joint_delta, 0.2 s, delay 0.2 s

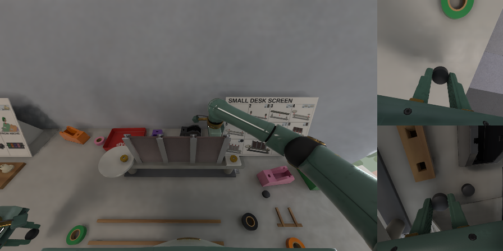R joints 65 20 -69 77 95 -112 -3, 529 -113 73, 1 0 -100, 100 0 1, 27. L joints -14 119 -57 124 61 -13 -38, 165 512 61, -1 0 -100, -100 0 1, 27. Torso joints 339. Base. Head 0 47. Camera 145 0 595, 68 0 -73, 0 -100 0

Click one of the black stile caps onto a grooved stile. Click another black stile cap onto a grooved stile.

R612473480548659382649473 L428664662583727513440490 T499 B500500500
